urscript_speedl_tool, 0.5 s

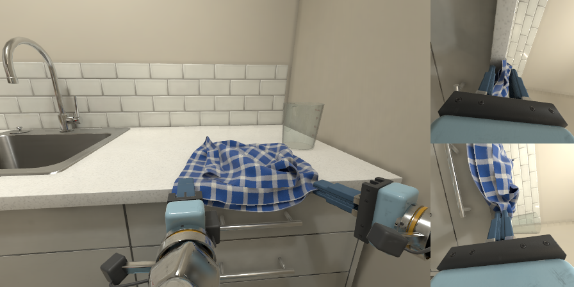R 213 192 325, -45 7 89, -3 -100 6, 3. L -55 195 313, -15 0 99, 0 -100 0, 32. Camera 1104, 0 29 96, 100 0 0

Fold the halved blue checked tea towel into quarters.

speedl(in_tool([0.000, 0.001, 0.000, 0.00, 0.00, 0.00]), a=5) # right
rq_move(255) # right
speedl(in_tool([0.001, 0.006, 0.000, -0.02, 0.00, 0.00]), a=5) # left
rq_move(255) # left
